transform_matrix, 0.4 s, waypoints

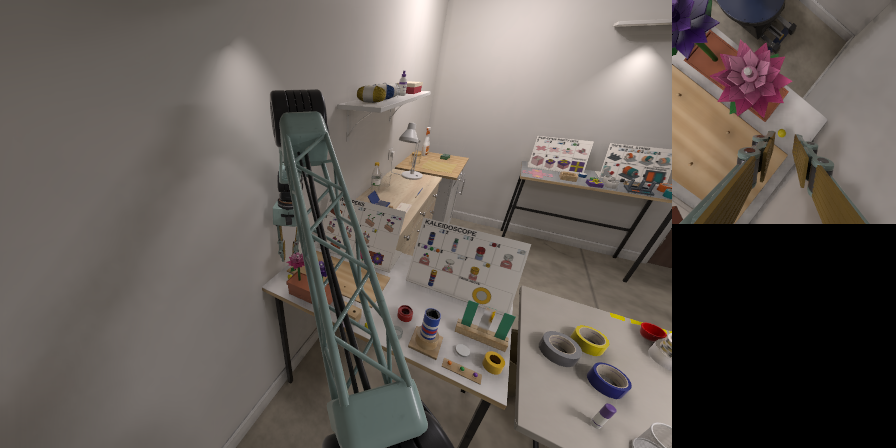R 711 -612 137, 1 13 -99, 86 51 7, 32. Base. Camera 26 132 884, 44 -74 -51, -86 -51 0
matrix: -0.514 0.858 0.010 0.711 0.851 0.509 0.127 -0.612 0.104 0.074 -0.992 0.137; gripper: 0.032
base: 0.000 0.000 0.000

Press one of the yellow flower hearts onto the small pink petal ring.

matrix: -0.720 0.694 -0.016 0.711 0.691 0.718 0.084 -0.609 0.069 0.049 -0.996 0.089
